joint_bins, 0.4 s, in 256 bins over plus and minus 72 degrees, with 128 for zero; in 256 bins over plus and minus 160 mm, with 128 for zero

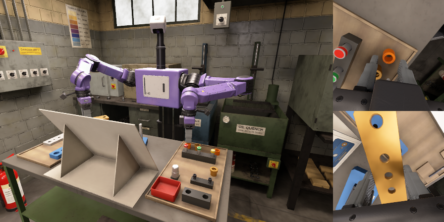R joints 122 34 56 90 90 92 45, 547 -177 140, 0 0 -100, -47 -88 0, 56. L joints 137 86 38 131 -59 -102 8, 373 323 62, 0 0 -100, -92 -38 0, 40. Torso joints 780. Base. Camera 1122 577 453, -85 -43 -30, -45 89 -1

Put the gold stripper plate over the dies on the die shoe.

130 118 135 131 131 130 171 124 128 128 128 128 128 128 128 109 128 128 128 128
